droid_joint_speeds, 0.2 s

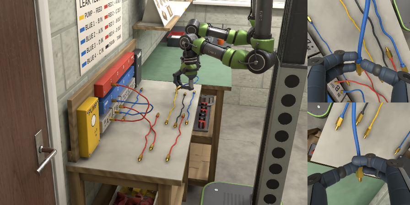R joints 2 -14 114 -16 -114 -43, 385 -237 992, 30 17 -94, 74 58 34, 0, tips 0 -9 127, 12 -2 127, -12 13 132. L joints -24 -13 112 -5 -114 -12, 384 85 992, 36 -22 -90, -74 53 -43, 4, tips 0 11 127, 12 -10 131, -12 -11 131. Torso joints 836. Base. Camera 190 1704 1614, 18 -90 -40, -98 -21 2

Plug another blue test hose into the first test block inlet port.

[-0.09, 0.00, 0.02, 0.00, -0.04, 0.09, 1.00, 0.000, 0.000, 0.000, 0.000, 0.000, 0.000, 0.000, 0.000, 0.000, 0.08, -0.03, 0.02, 0.00, 0.03, -0.08, 1.00, 0.000, 0.000, 0.000, 0.000, 0.000, 0.000, 0.000, 0.000, 0.000, 0.000, 0.000, 0.151, 0.00]
